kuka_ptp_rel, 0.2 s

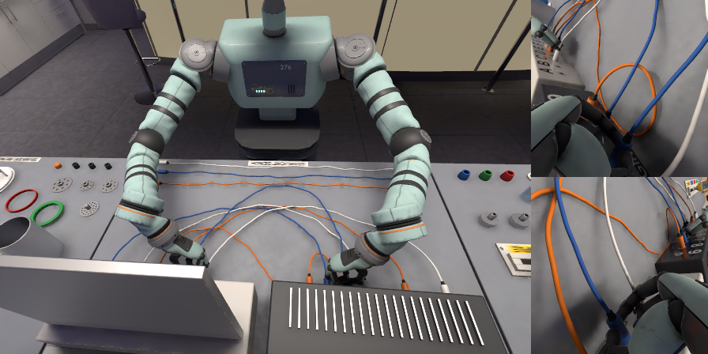R joints 63 36 -28 72 96 -92 -44, 645 -172 35, 40 -16 -90, -2 98 -19, 3, tips 14 27 90, 16 49 92, 5 38 53. L joints 66 38 -31 66 100 -93 -43, 650 184 38, 33 18 -93, -1 98 19, 2, tips 15 -28 90, 15 -48 92, 6 -38 53. Torso joints 214. Base. Camera 857 60 634, -65 -10 -75, -8 99 -6

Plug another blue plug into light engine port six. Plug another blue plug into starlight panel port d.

R: GRIP(0.0)
L: GRIP(0.0)
L: SET_thumb({thumb_x -0.3, thumb_y 1.8, thumb_z 1.0})
L: SET_index({index_x -0.5, index_y -1.2, index_z 1.1})
